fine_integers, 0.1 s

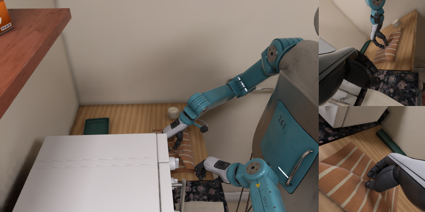R 392 -260 932, -6 0 -100, 100 0 -6, 16, tips 14 37 124, 20 66 127, 5 69 125. L 316 -39 1000, 16 -19 -97, -63 73 -25, 18, tips 15 -31 125, 21 -63 126, 4 -63 125. Base. Camera 542 472 1704, -10 -79 -60, -99 13 0
39230,-25981,93156,-21867,-21973,586,1568,1381,3713,12443,2008,6620,12727,453,6941,12517,31640,-3914,100015,-10534,28479,-3662,1779,1529,-3056,12463,2095,-6338,12576,409,-6333,12509,0,0,0

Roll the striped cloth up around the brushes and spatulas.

39301,-25989,92904,-21942,-22047,463,2131,1328,3677,12465,2007,7125,12729,453,7652,12578,31640,-3913,100015,-10534,28479,-3661,1790,1522,-3069,12462,2097,-6332,12577,402,-6372,12540,2,5,2
